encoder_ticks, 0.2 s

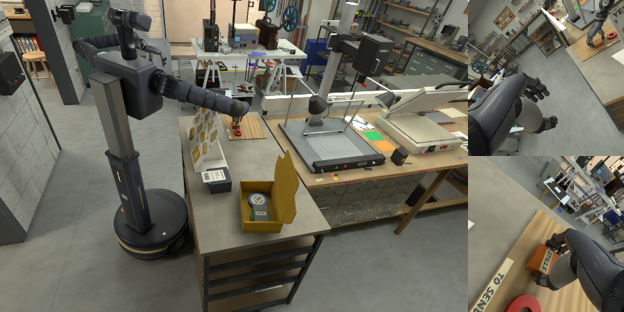R joints 60 59 -87 77 104 -32 -39, 566 -339 885, -1 0 -100, 74 67 0, 50, tips 15 14 125, 21 79 125, 4 79 126, -13 79 122, -28 75 109. L joints 89 78 -75 132 87 -55 16, 444 210 1200, 13 -11 -99, -75 64 -17, 44, tips 15 -17 124, 21 -76 125, 4 -76 125, -13 -76 121, -28 -79 110. Torso joints 809. Base. Camera -805 -1044 1860, 69 35 -63, 50 -86 8
2728,2721,1061,2929,3234,1680,1605,50,15,14,125,21,79,125,4,79,126,-13,79,122,-28,75,109,3064,2939,1194,3544,3043,1419,2233,44,15,-17,124,21,-76,125,4,-76,125,-13,-76,121,-28,-79,110,809,0,0,2048

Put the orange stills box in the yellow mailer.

2745,2736,1062,2953,3220,1667,1628,34,17,46,117,20,62,122,4,70,123,-12,75,121,-28,75,109,3064,2940,1194,3545,3043,1420,2233,43,15,-17,124,20,-76,125,4,-77,125,-13,-77,121,-28,-79,109,809,0,0,2048
